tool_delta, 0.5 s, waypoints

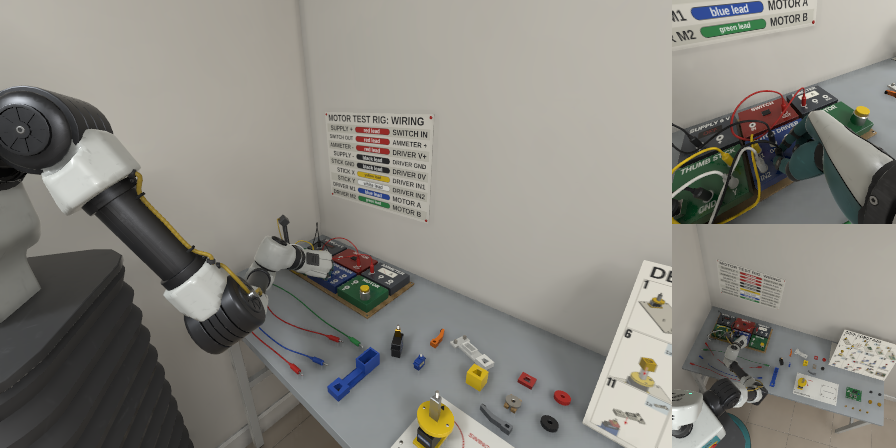R -82 522 856, 0 76 66, 100 0 0, 0, tips 15 36 124, 16 56 125, 6 44 72, -10 40 64, -21 39 58. Base. Camera 580, -3 41 91, 100 7 0

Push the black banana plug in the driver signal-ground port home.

R490499507500499500501t504531485i506473485m500500494r500500494l500500497 B500500500
